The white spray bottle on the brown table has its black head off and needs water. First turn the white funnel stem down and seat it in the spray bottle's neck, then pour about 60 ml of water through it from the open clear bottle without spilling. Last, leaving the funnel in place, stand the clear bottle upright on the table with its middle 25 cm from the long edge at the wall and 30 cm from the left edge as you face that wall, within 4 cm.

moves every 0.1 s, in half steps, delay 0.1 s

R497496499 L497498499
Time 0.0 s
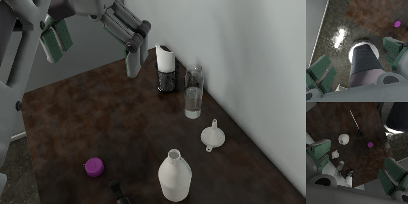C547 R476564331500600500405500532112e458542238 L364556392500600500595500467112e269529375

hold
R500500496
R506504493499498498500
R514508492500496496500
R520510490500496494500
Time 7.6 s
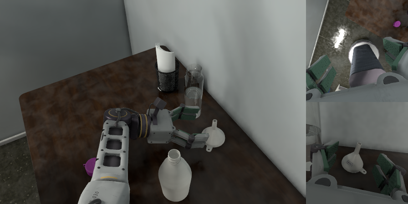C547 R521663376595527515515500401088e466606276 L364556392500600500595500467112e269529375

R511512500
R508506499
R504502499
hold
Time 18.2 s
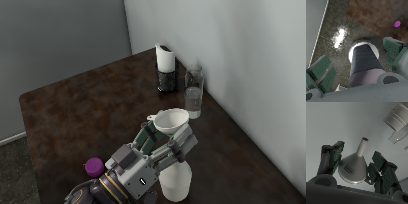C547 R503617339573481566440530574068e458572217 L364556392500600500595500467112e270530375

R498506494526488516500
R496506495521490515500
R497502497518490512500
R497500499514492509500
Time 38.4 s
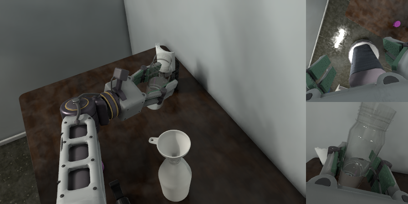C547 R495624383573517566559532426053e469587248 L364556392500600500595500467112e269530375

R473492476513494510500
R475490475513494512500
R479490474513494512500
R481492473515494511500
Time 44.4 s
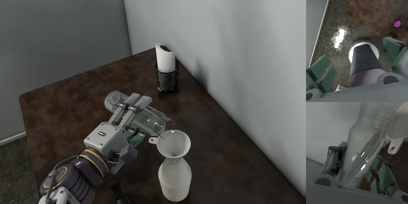C547 R485622357556503583514598486053e459575219 L364556392500600500595500467112e270530375

hold
R497494499503500503500
R497494499503500503500
R497494499503500503500
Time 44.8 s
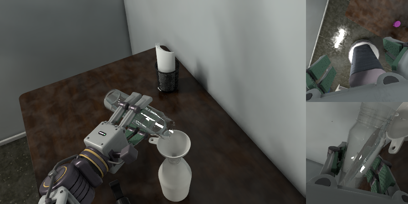C547 R485622357556503583512599488053e459575219 L364556392500600500595500467112e270530375

R497494499503500503500
hold
R499494498
hold
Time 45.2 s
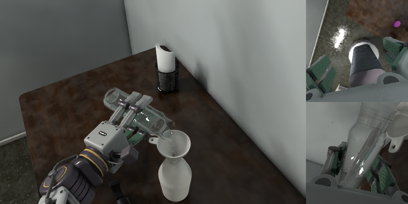C547 R485622357556503583510599490053e459575219 L364556392500600500595500467112e270530375

hold
hold
hold
hold
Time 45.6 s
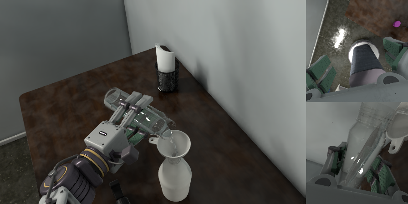C547 R486622357556503583510599490053e459575219 L364556392500600500595500467112e270530375

hold
hold
hold
hold
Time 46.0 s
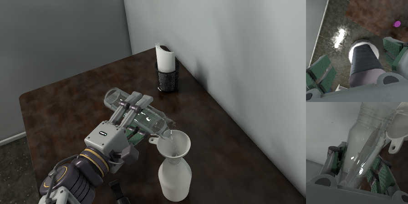C547 R486622357556503583510599490053e459575219 L364556392500600500595500467112e270530375

hold
hold
hold
hold
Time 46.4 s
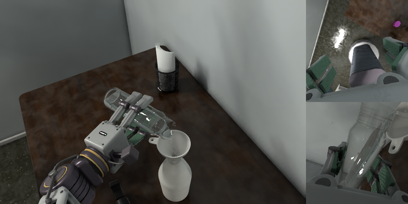C547 R486622357556503583510599490053e459575219 L364556392500600500595500467112e270530375

hold
hold
hold
hold
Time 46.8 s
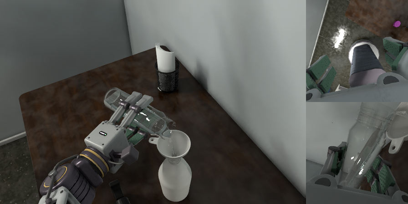C547 R486622357556503583510599490053e459575219 L364556392500600500595500467112e270530375

hold
hold
hold
hold
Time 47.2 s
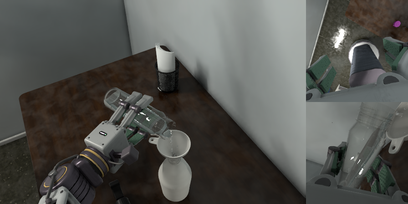C547 R486622357556503583510599490053e459575219 L364556392500600500595500467112e270530375

hold
hold
hold
hold
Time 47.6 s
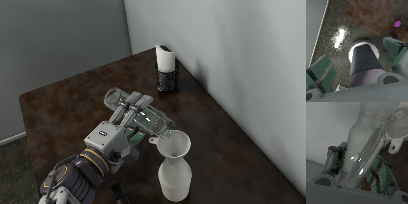C547 R486622357556503583510599490053e459575219 L364556392500600500595500467112e270530375

hold
hold
hold
hold
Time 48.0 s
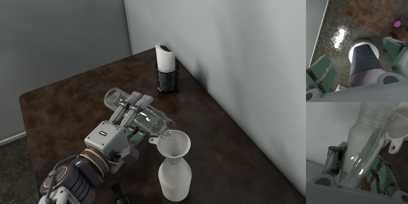C547 R486622357556503583510599490053e459575219 L364556392500600500595500467112e270530375

hold
hold
hold
hold
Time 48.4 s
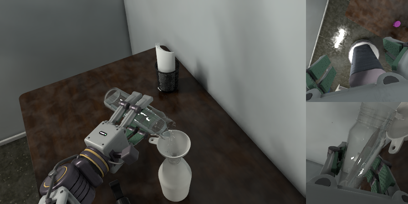C547 R486622357556503583510599490053e459575219 L364556392500600500595500467112e270530375

hold
hold
hold
hold
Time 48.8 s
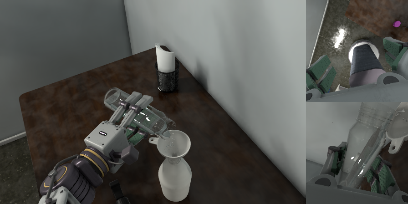C547 R486622357556503583510599490053e459575219 L364556392500600500595500467112e270530375

hold
hold
hold
hold
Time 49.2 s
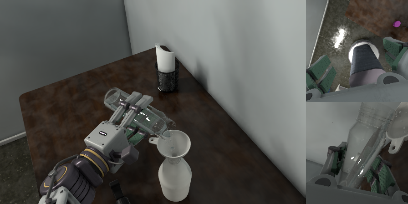C547 R486622357556503583510599490053e459575219 L364556392500600500595500467112e270530375

hold
R497494499503500501500
R497492497
hold
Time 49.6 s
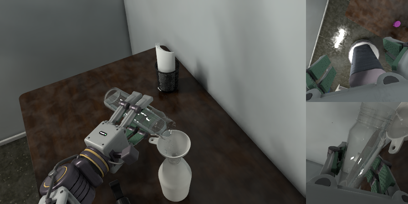C547 R486621357556502583509599491053e459575218 L364556392500600500595500467112e270530375

hold
hold
hold
hold
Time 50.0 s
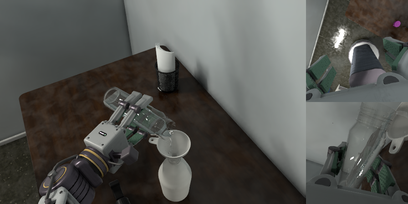C547 R485621356556502583509599491053e459575218 L364556392500600500595500467112e270530375

hold
hold
hold
hold
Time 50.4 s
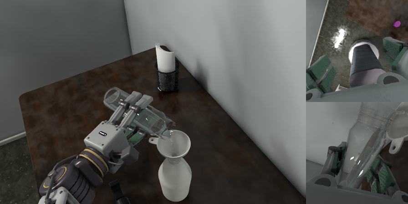C547 R485621356556502583509599491053e459575218 L364556392500600500595500467112e270530375

hold
R498496501501500502500
hold
hold
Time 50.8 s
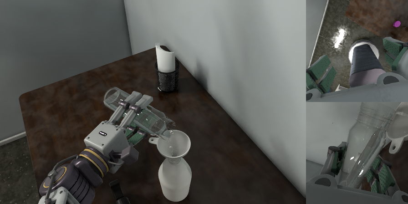C547 R486621357556503583509599491053e459575218 L364556392500600500595500467112e270530375

hold
hold
hold
hold
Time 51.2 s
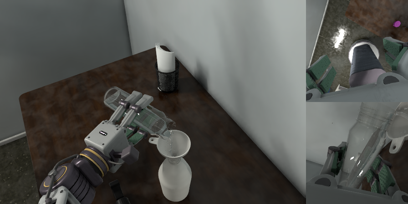C547 R486621357556503583508599491053e459575218 L364556392500600500595500467112e270530375

hold
hold
hold
hold
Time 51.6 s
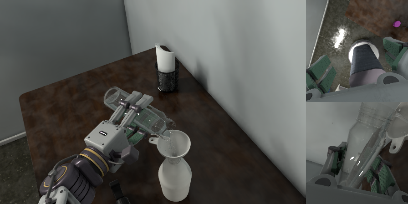C547 R486621357556503583508599491053e459575218 L364556392500600500595500467112e270530375

hold
hold
hold
R497494499
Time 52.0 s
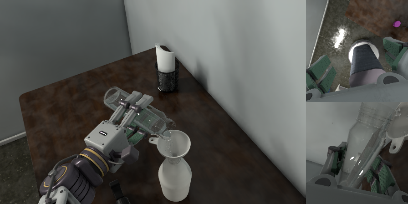C547 R486621357556503583508599491053e459575218 L364556392500600500595500467112e270530375

R497494499503500501500
hold
hold
hold
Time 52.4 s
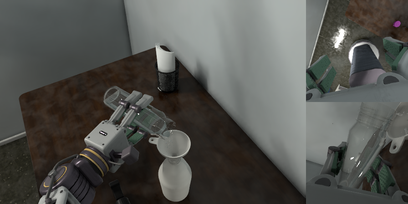C547 R486621357556502583508599492053e459575218 L364556392500600500595500467112e270530375

hold
hold
hold
hold
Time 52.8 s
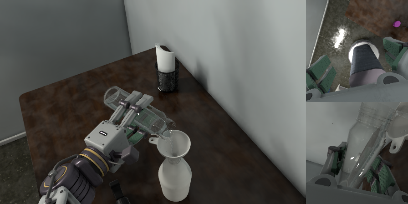C547 R486621357556502583508599492053e459575219 L364556392500600500595500467112e270530375

hold
hold
hold
hold
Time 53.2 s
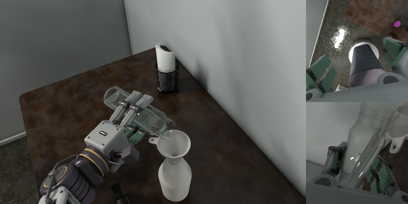C547 R486621357556502583508599492053e459575219 L364556392500600500595500467112e270530375

hold
hold
hold
hold
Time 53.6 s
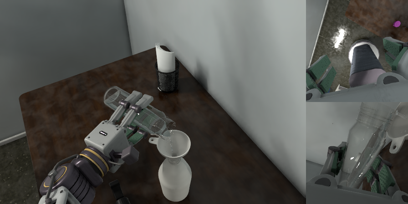C547 R486621357556502583508599492053e459575219 L364556392500600500595500467112e270530375

hold
hold
R497496497499500496500
R499500496496500495500
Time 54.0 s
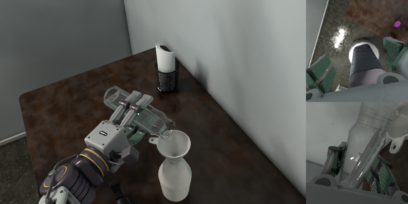C547 R486621357556502583508599492053e459575219 L364556392500600500595500467112e270530375

R499502498493500494500
R499502498493500492500
R497500499492500490500
R497500499493500492500
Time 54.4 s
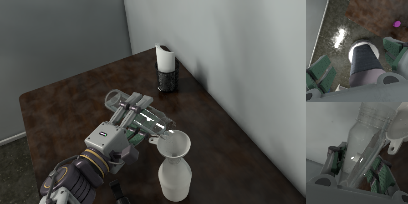C547 R486622356556503583513598487053e459574219 L364556392500600500595500467112e270530375

R497500499493500492500
R497500499492500490500
R497498499493500492500
R497496499496500495500
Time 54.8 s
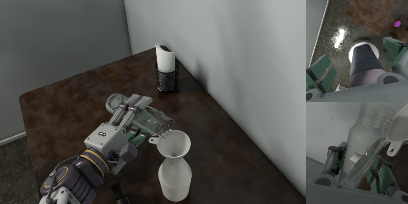C547 R486623356556505583519596482053e459574219 L364556392500600500595500467112e270530375

R497496499497500497500
hold
hold
R497494499
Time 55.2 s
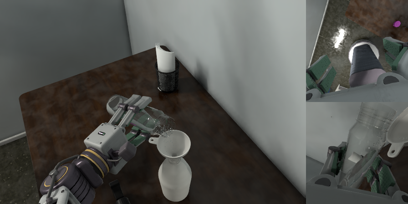C547 R486623356556506583522595479053e459574219 L364556392500600500595500467112e270530375

hold
hold
hold
hold
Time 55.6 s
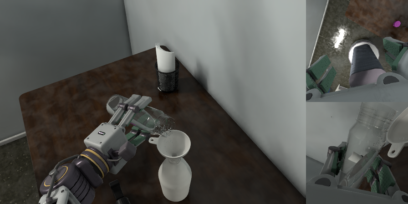C547 R486623356556506583521595479053e459574219 L364556392500600500595500467112e270530375

hold
hold
R496496500499500498500
hold
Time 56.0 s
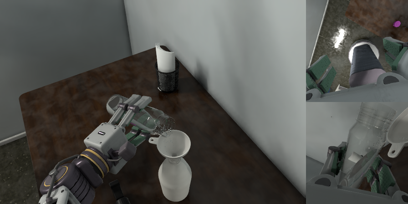C547 R486623356556506582522595479053e459574219 L364556392500600500595500467112e270530375

R494494502499500496500
R493494503496500495500
R491494506494500496500
R491492506493500494500
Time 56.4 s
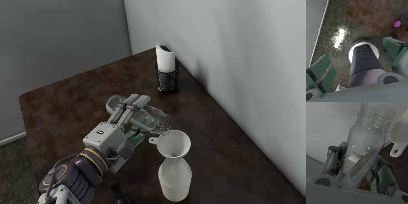C547 R485623357556506582524594477053e460574220 L364556392500600500595500467112e270530375

R490492508493500492500
R490494508492500490500
R490496513491500488500
R491494514489500489500
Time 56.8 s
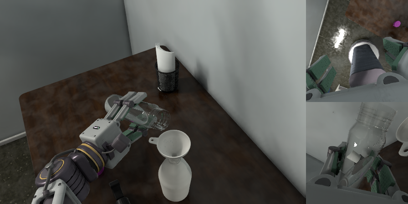C547 R484623359557507582529591472053e460574221 L364556392500600500595500467112e270530375

R491494516489500487500
R490494519489500487500
R489494521488500485500
R487496522486500486500
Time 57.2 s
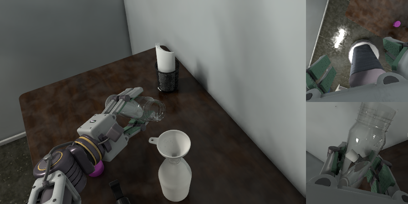C547 R482622363558509581538585463053e463576226 L364556392500600500595500467112e270530375

R488496524485500484500
R489496526485500484500
R489498528485500484500
R490498530485500484500
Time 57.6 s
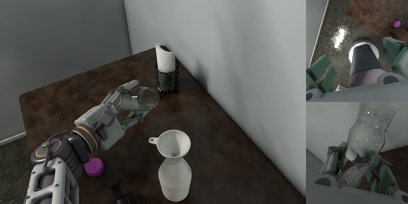C547 R480623369559512580547575454053e465579232 L364556392500600500595500467112e270530375

R490498530485500482500
R490498530485500482500
R491500532483500483500
R492502533483500483500
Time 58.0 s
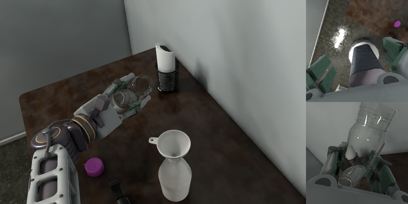C547 R479623376561514578556562446053e468583239 L364556392500600500595500467112e270529375

R492502533485500482500
R493504533485500482500
R493504533485500482500
R492506533485500482500
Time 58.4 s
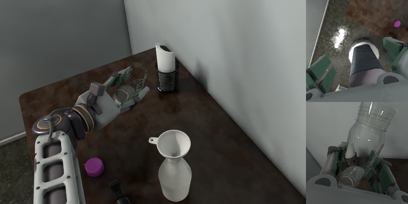C547 R478625383563515576563547439053e469588247 L364557392500600500595500467112e270529375

R492508533485500484500
R493508533485500484500
R493510533485500484500
R495512530486500486500e502512542
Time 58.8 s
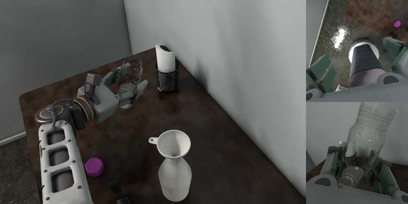C547 R477628390565516574568532434053e470592256 L364556392500600500595500467112e270529375

R496514529486498486500e500510543
R499516526486498486500
R501518525489500487500
R501516523489500489500
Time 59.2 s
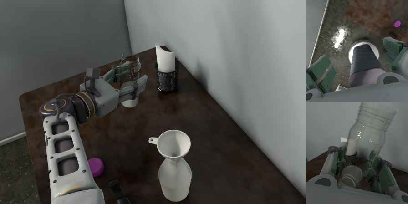C547 R477632397566517573571518432053e470594264 L364556392500600500595500467112e270530375

R497518525489500489500
R494520524489500489500
R494522522492500490500
R497520519493500492500
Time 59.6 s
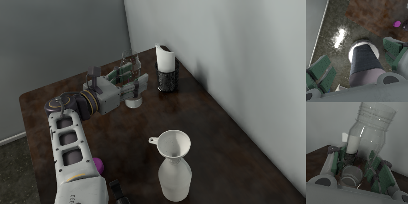C547 R477637402567518572572507431053e469597271 L364556392500600500595500467112e270530375

R499520513493500494500
R500520511496500495500
R498520512
R496522512499500498500
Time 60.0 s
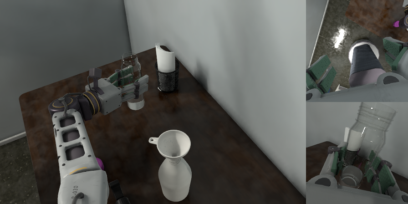C547 R477642406568517571572501430053e468600275 L364556392500600500595500467112e270530375

R497520508
R498516505
R499514503
R499514503
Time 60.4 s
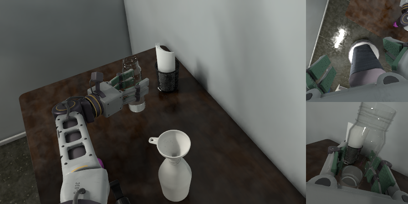C547 R477647408568517571572501430053e467602277 L364557392500600500595500467112e270530375

R498512501
R498510501
R498508501497500499500
R497508499
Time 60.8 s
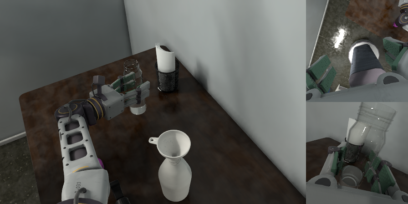C547 R477650408568517571572501430053e467603278 L364556392500600500595500467112e270530375

R497502499500500500500
R497500499
R497496499
hold
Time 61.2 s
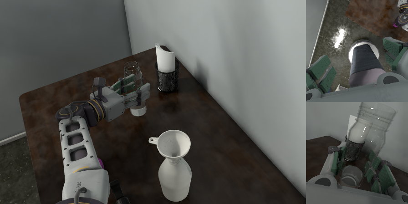C547 R477652408568518571572500430053e466604279 L364556392500600500595500467112e270530375

hold
R497496499
R497498499
R497502499
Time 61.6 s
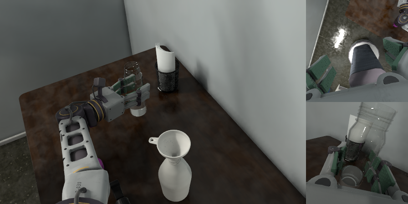C547 R477652408568518571572500430053e466604279 L364556392500600500595500467112e270530375

R499502498
R499502498
R497502499
hold
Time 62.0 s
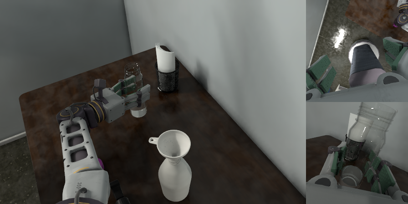C547 R477654408568518571572500430053e466604279 L364556392500600500595500467112e270530375

R497498499
R497498499
R497498499
R497498499
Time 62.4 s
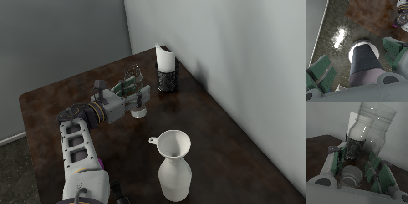C547 R477654408569517571572500430053e466604279 L364556392500600500595500467112e270530375

R497500499
R497496499
hold
hold
